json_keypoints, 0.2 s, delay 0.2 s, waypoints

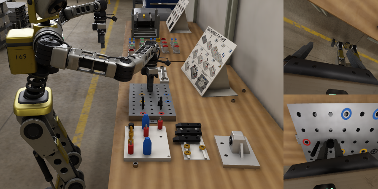R 511 -53 45, 0 0 -100, 0 -100 0, 21. L 322 321 182, 0 0 -100, 0 -100 0, 110. Base. Camera 100 -1516 690, 22 88 -41, 97 -24 2
{"right": {"points": [511.1, -53.3, 164.9, 510.9, -32.9, 44.9, 511.0, -73.4, 44.9]}, "left": {"points": [322.1, 320.9, 301.7, 322.1, 255.9, 181.7, 322.0, 385.9, 181.8]}, "base": [0.0, 0.0, 0.000]}

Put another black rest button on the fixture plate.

{"right": {"points": [510.9, -52.9, 163.4, 510.9, -25.4, 43.4, 511.0, -80.9, 43.5]}, "left": {"points": [322.6, 320.0, 301.4, 322.5, 255.1, 181.3, 322.5, 385.1, 181.5]}}
